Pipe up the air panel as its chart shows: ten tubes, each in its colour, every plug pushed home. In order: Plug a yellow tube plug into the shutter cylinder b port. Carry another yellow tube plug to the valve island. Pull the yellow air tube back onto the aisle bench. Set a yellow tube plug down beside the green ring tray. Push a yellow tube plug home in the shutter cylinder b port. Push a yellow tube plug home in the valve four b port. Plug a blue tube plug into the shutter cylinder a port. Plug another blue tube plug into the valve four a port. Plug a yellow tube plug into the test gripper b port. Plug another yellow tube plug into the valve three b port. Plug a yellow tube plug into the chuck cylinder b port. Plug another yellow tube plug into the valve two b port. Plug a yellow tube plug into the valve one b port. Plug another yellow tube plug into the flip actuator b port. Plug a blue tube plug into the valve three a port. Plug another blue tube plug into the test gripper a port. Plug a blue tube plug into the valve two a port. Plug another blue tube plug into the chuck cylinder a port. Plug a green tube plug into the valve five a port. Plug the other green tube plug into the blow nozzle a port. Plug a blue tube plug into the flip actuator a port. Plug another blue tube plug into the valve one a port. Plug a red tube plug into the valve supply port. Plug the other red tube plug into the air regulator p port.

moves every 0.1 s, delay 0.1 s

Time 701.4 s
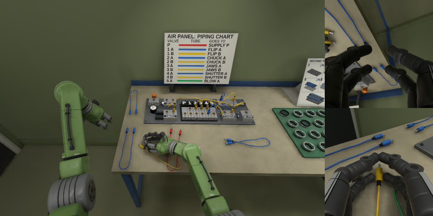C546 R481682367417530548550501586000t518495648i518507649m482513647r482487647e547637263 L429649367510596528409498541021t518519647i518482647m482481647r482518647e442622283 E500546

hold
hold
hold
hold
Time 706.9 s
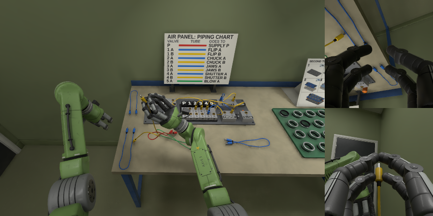C546 R489604360425437521531495595000t518494647i518506648m482512647r482488646e547638268 L429650367510596528409498541021t518519647i518482647m482481647r482518647e442622283 E500546

hold
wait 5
R501498499
hold
R500497500501500501500
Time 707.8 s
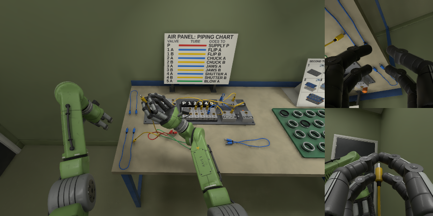C546 R489603360425437521531495595000t518494647i518506648m482512647r482488646e547638268 L429650367510596528409498541021t518519647i518482647m482481647r482518647e442622283 E500546

R499496500
R499494500501500501500
R499492501501500502500
R499488502501500503500
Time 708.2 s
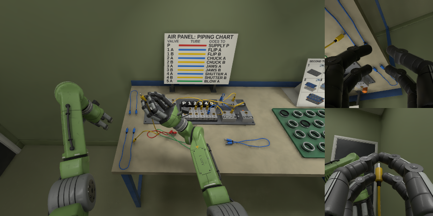C546 R488602360426436520531494595000t518494647i518506648m482512647r482488646e547637269 L429650367510596528409498541021t518519647i518482647m482481647r482518647e442622283 E500546

R498485504501501503500
R498482505502501504500
R497480505502501504500
R497479506502500505500
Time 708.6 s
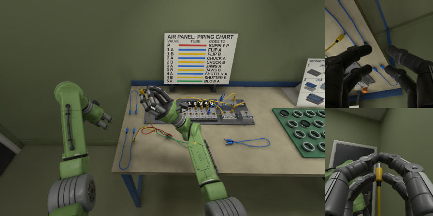C546 R487595363430431519532493594000t518494647i518506648m482512647r482488646e546636271 L429650367510596528409498541021t518519647i518482647m482481647r482518647e442622283 E500546

R497477506502500505500
R497477506502501505500
R497478506502501505500
R497479506502501505500
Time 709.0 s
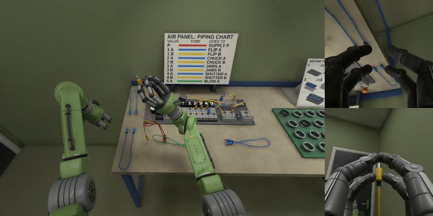C546 R486586366435426518533493594000t518494647i518506648m482512647r482488646e544634276 L429650367510596528409498541021t518519647i518482647m482481647r482518647e442622283 E500546

R497480505502501505500
R498482504502501504500
R498484504501500503500
R499487503501500503500
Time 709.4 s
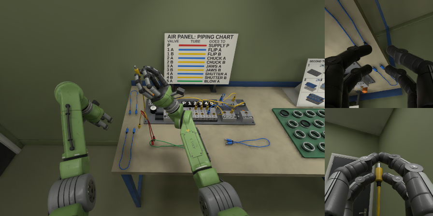C546 R485578368440422516535492594000t518494647i518506648m482512647r482488646e542632280 L429650366510596528409498541021t518519647i518482647m482481647r482518647e442622283 E500546

R500491501
R500495500
R500496499500500501500
R500497499
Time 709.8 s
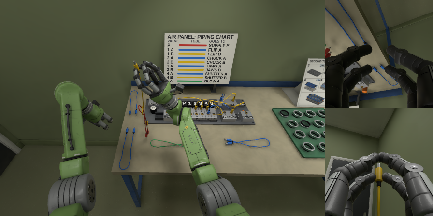C546 R484575369441420515535493593000t518494647i518506648m482512647r482488646e541631282 L429650366510596528409498541021t518519647i518482647m482481647r482518647e442622283 E500546

hold
R501498499
R501498499
hold
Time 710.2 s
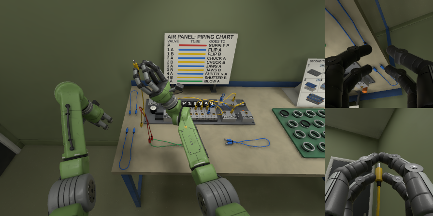C546 R484575369442420515535493594000t518494647i518506648m482512647r482488646e541631282 L429650366510596528409498541021t518519647i518482647m482481647r482518647e442622283 E500546

hold
hold
hold
hold
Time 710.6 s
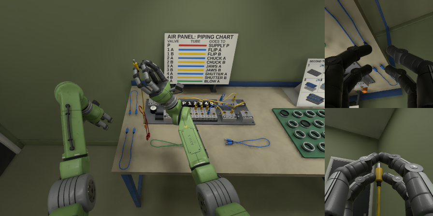C546 R484575369442420515535493594000t518494647i518506648m482512647r482488646e541631282 L429650366510596528409498541021t518519647i518482647m482481647r482518647e442622283 E500546

hold
hold
hold
hold
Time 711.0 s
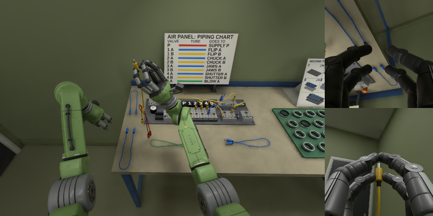C546 R484575369442420515535493594000t518494647i518506648m482512647r482488646e541631282 L429650366510596528409498541021t518519647i518482647m482481647r482518647e442622283 E500546

hold
hold
hold
hold
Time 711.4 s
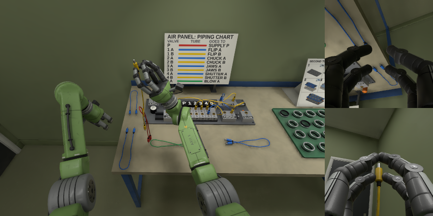C546 R484575369442420515535493594000t518494647i518506648m482512647r482488646e541631282 L429650366510596528409498541021t518519647i518482647m482481647r482518647e442622283 E500546

hold
hold
hold
hold
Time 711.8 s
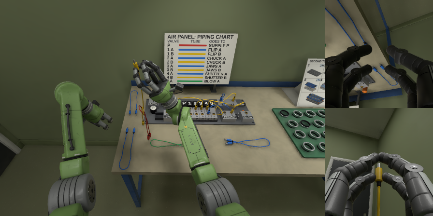C546 R484575369442420515535493594000t518494647i518506648m482512647r482488646e541631282 L429650366510596528409498541021t518519647i518482647m482481647r482518647e442622283 E500546

hold
hold
hold
hold
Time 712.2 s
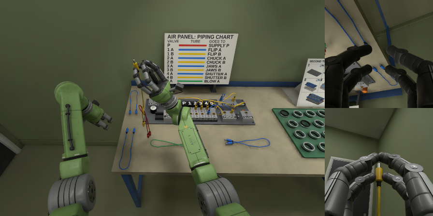C546 R484575369442420515535493594000t518494647i518506648m482512647r482488646e541631282 L429650366510596528409498541021t518519647i518482647m482481647r482518647e442622283 E500546

hold
hold
hold
hold
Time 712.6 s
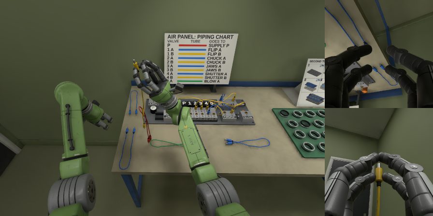C546 R484575369442420515535493594000t518494647i518506648m482512647r482488646e541631282 L429650366510596528409498541021t518519647i518482647m482481647r482518647e442622283 E500546

hold
hold
hold
hold
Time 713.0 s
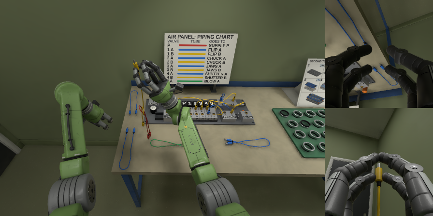C546 R484575369442420515535493594000t518494647i518506648m482512647r482488646e541631282 L429650366510596528409498541021t518519647i518482647m482481647r482518647e442622283 E500546

hold
hold
hold
hold
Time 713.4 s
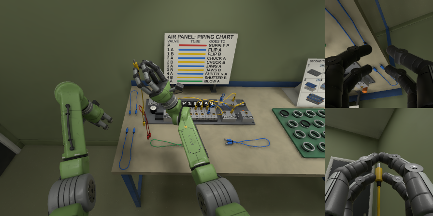C546 R484575369442420515535493594000t518494647i518506648m482512647r482488646e541631282 L429650366510596528409498541021t518519647i518482647m482481647r482518647e442622283 E500546

hold
hold
hold
hold
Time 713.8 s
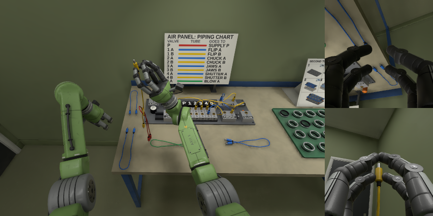C546 R484575369442420515535493594000t518494647i518506648m482512647r482488646e541631282 L429650366510596528409498541021t518519647i518482647m482481647r482518647e442622283 E500546

hold
hold
hold
hold
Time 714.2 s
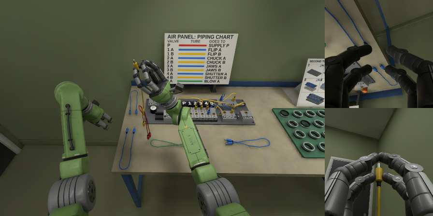C546 R484575369442420515535493594000t518494647i518506648m482512647r482488646e541631282 L429650366510596528409498541021t518519647i518482647m482481647r482518647e442622283 E500546

hold
hold
hold
hold
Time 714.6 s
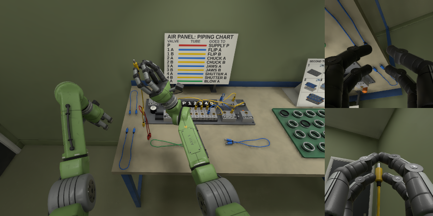C546 R484575369442420515535493594000t518494647i518506648m482512647r482488646e541631282 L429650366510596528409498541021t518519647i518482647m482481647r482518647e442622283 E500546

hold
hold
hold
hold
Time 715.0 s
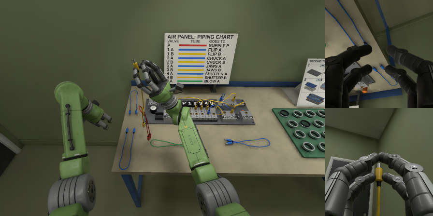C546 R484575369442420515535493594000t518494647i518506648m482512647r482488646e541631282 L429650366510596528409498541021t518519647i518482647m482481647r482518647e442622283 E500546

hold
hold
hold
hold
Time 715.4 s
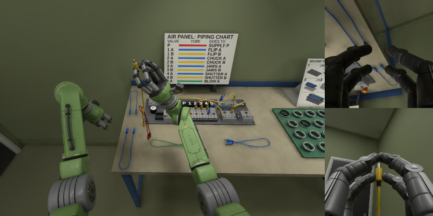C546 R484575369442420515535493594000t518494647i518506648m482512647r482488646e541631282 L429650366510596528409498541021t518519647i518482647m482481647r482518647e442622283 E500546

hold
hold
hold
hold
R500500499 L503500496
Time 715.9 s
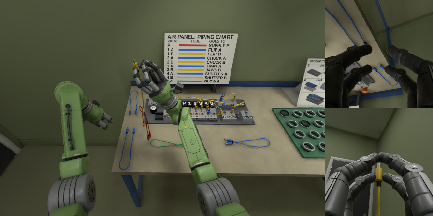C546 R484575369442420515535493594000t518494647i518506648m482512647r482488646e541631282 L429650366510596528409498541021t518519647i518482647m482481647r482518647e442622283 E500546

R500502500500499499500 L507502492501501499500
R500503501 L511504488502501499500
R500502501500499499500 L513504486502501499500
R500502501500498499500 L514505485502501499500
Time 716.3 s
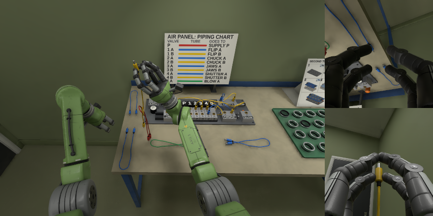C546 R484576370441421515534493594000t518494647i518506648m482512647r482488646e541630283 L432652363512595529409498541021t518519647i518482647m482481647r482518647e443624279 E500546

R500502501500498499500 L515507485502502499500
R499502501500499499500 L515508486502502499500
R499503501500499498500 L515508487502502499500
R499503501499498498500 L515509487502501499500
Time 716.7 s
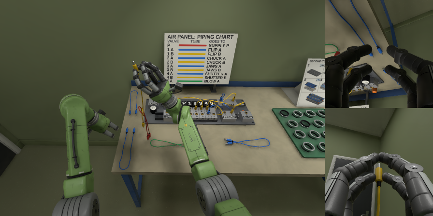C546 R483577371439422514531492595000t518494647i518506648m482512647r482488646e541630285 L438655358513594532410498544021t518519647i518482647m482481647r482518647e446629272 E500546

R499502501 L516510488502501499500
R499501501500499499500 L517511490
R500502501500499499500 L517511491501501499500
R500503501500498499500 L517512493502501498500
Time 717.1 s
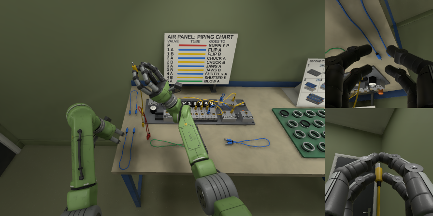C546 R482578372437423513529492595000t518494647i518506648m482512647r482488646e540629286 L445659354515593534410498545021t518519647i518482647m482481647r482518647e448632265 E500546

R500503501500498499500 L518512495
R499501501500499498500 L517513497502500499500
R499502501500499498500 L517513498502500499500
R499502501499498499500 L517513498502500499500
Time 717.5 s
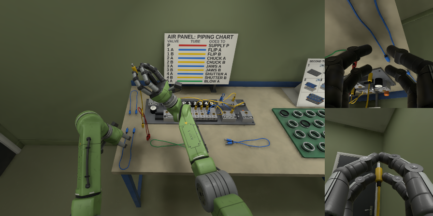C546 R482580373436424512527492596000t518494647i518506648m482512647r482488646e540629288 L452665353517592536411498545021t518519647i518482647m482481647r482518647e450636260 E500546

R499502501499498499500 L516513499
R499502501 L515514499501500499500
R499502501500499499500 L516515499502500499500
R499503501500499498500 L516515499
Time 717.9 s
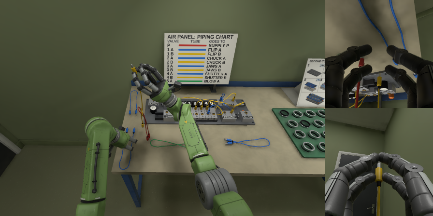C546 R481581374434425511525492597000t518494647i518506648m482512647r482488646e540628289 L458671353518591538411499545021t518519647i518482647m482481647r482518647e452638258 E500546

R499502501500498498500 L515515499
R500502501 L514514499501500499500
R500502501500498499500 L513513500
R499503501 L510510500
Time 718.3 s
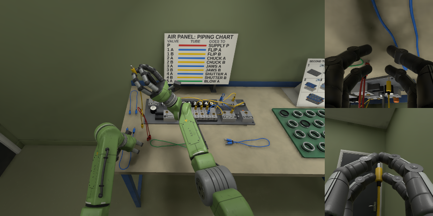C546 R481583375433427510522492597000t518494647i518506648m482512647r482488646e540627291 L464677353518590539411499545021t518519647i518482647m482481647r482518647e453640255 E500546

R499502501500499499500 L507506499501500500500
R499501500500499499500 L503504498
hold
hold
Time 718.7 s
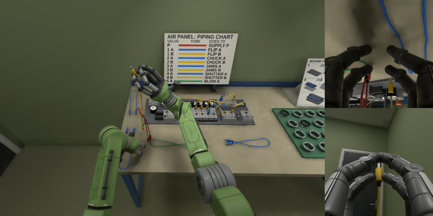C546 R480584376432428508521492598000t518494647i518506648m482512647r482488646e540627292 L467680353518590540411499545021t518519647i518482647m482481647r482518647e453641254 E500546

hold
hold
hold
L500499500
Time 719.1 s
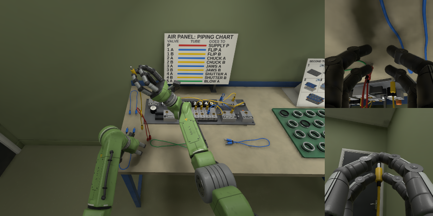C546 R480584376431428508521492598000t518494647i518506648m482512647r482488646e540627293 L467680353518590540411499545021t518519647i518482647m482481647r482518647e453642254 E500546

hold
hold
hold
hold
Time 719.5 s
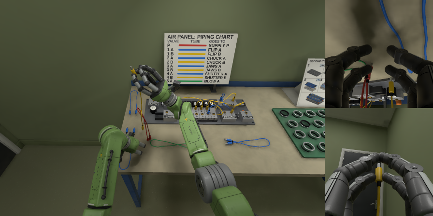C546 R480584376431428508521492598000t518494647i518506648m482512647r482488646e540627293 L467680353518590540411499545021t518519647i518482647m482481647r482518647e453641254 E500546

hold
hold
hold
hold
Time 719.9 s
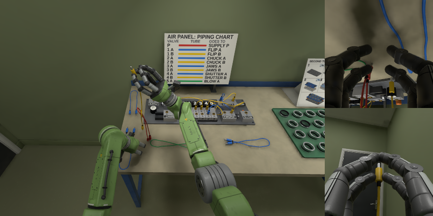C546 R480584376431428508521492598000t518494647i518506648m482512647r482488646e540627293 L467680353518590540411499545021t518519647i518482647m482481647r482518647e453641254 E500546

hold
hold
hold
hold
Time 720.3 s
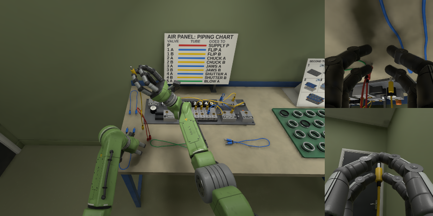C546 R480584376431428508521492598000t518494647i518506648m482512647r482488646e540627293 L467680353518590540411499545021t518519647i518482647m482481647r482518647e453641254 E500546

hold
hold
hold
hold
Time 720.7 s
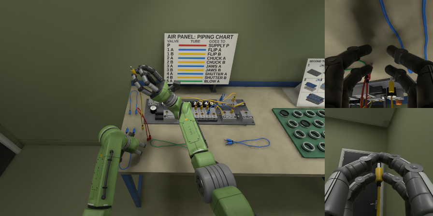C546 R480584376431428508521492598000t518494647i518506648m482512647r482488646e540627293 L467680353518590540411499545021t518519647i518482647m482481647r482518647e453641254 E500546

hold
hold
hold
hold
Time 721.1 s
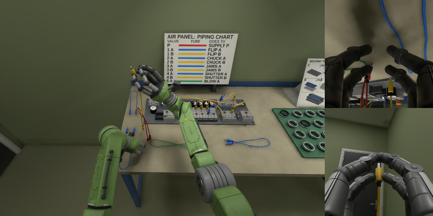C546 R480584376431428508521492598000t518494647i518506648m482512647r482488646e540627293 L467680353518590540411499545021t518519647i518482647m482481647r482518647e453641254 E500546

hold
hold
hold
hold
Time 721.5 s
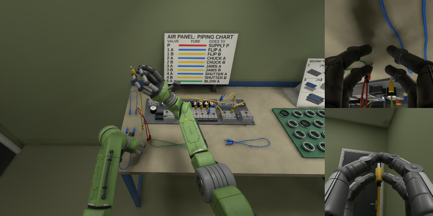C546 R480584376431428508521492598000t518494647i518506648m482512647r482488646e540627293 L467680353518590540411499545021t518519647i518482647m482481647r482518647e453641254 E500546

hold
hold
hold
hold
hold
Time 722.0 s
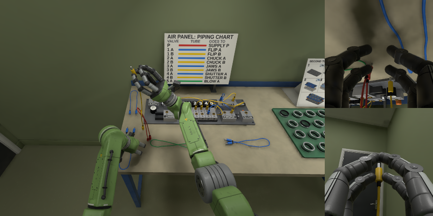C546 R480584376431428508521492598000t518494647i518506648m482512647r482488646e540627293 L467680353518590540411499545021t518519647i518482647m482481647r482518647e453641254 E500546

hold
hold
hold
hold
L503500499501499501500
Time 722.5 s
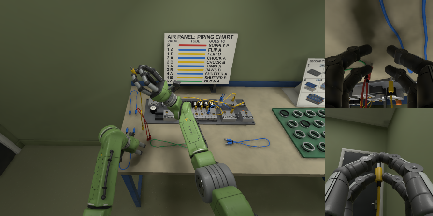C546 R480584376431428508521492598000t518494647i518506648m482512647r482488646e540627293 L467680353518590540411499545021t518519647i518482647m482481647r482518647e453641254 E500546

L506501499502498503500
L510502499502497506500
L512503500502496508500
L513503501502495508500
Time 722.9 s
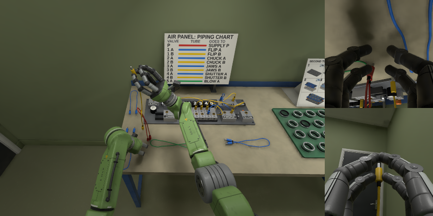C546 R480584376431428508521492598000t518494647i518506648m482512647r482488646e540627293 L469681353512590542410492542021t518519647i518482647m482481647r482518647e454642254 E500546

L512503502502495507500
L512503503502496506500
L511502504502497505500
L510501506
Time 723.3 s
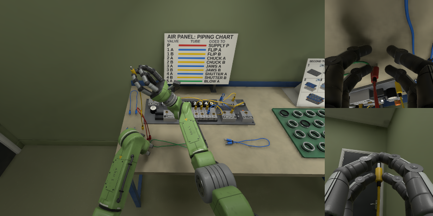C546 R480584376432428508521492598000t518494647i518506648m482512647r482488646e540627293 L474682355499589545408481535021t518519647i518482647m482481647r482518647e456642255 E500546

L508501507501500501500
L506501509
L504501509
L503500508
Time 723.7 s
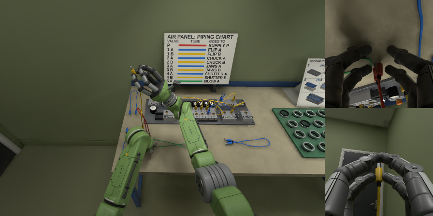C546 R480584376432428508521492598000t518494647i518506648m482512647r482488646e540627293 L477683358498589546408480535021t518519647i518482647m482481647r482518647e457642258 E500546

L502500505
L501499503
hold
hold
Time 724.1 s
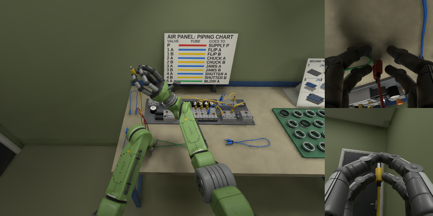C546 R480584376432428508521492598000t518494647i518506648m482512647r482488646e540627292 L478683360498589546409480535021t518519647i518482647m482481647r482518647e458641261 E500546

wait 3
Lt500494500i500506500m500505500r500495500
hold
Lt500494500i500506500m500505500r500495500
Lt500494500i500506500m500505500r500494500
